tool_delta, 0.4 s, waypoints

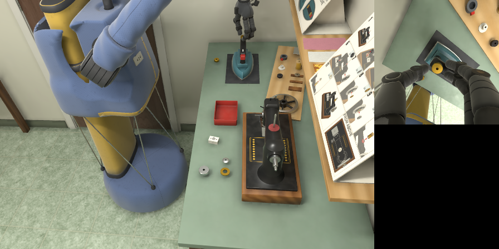R 204 860 1497, 0 100 1, 43 0 -90, 37, tips 0 -30 176, 15 30 178, -15 29 178. Base. Camera 1801, -7 70 71, 100 9 0

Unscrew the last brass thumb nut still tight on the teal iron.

R502500500500500598501t500500500i500500500m500500500 B500500500
